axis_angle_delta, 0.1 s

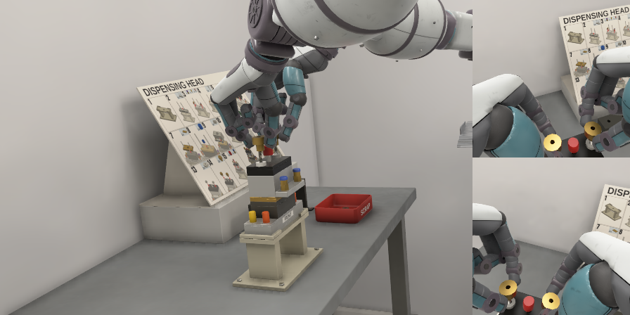R 799 246 247, -6 39 -92, 99 16 0, 8, tips 21 38 152, 24 77 154, 9 56 78. L 784 318 249, 7 -41 -91, -99 -16 -1, 8, tips 22 -38 152, 23 -78 154, 9 -55 79. Camera 199 1113 404, 61 -77 -18, -79 -60 -11

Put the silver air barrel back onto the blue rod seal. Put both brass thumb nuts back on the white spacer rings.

right position: 0.0 0.0 -0.2; gripper: 0.0; thumb: 0.1 1.1 -0.3; index: 0.2 -1.0 -0.3; middle: 0.0 0.0 0.0
left position: 0.0 0.0 -0.1; rotation: -0.73 -0.55 -0.41 0.1; gripper: 0.0; thumb: 0.1 -1.0 -0.3; index: 0.1 1.1 -0.3; middle: 0.0 0.0 0.0
